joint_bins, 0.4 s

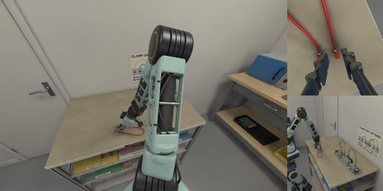R joints 53 30 25 136 65 19 43, 416 -67 916, 37 34 -87, -68 73 0, 32. Torso joints 405. Base. Head -40 39. Camera -14 80 1553, 60 -50 -63, -64 -77 0

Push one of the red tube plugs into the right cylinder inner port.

138 146 149 127 161 106 100 58 128 128 128 128 128 128
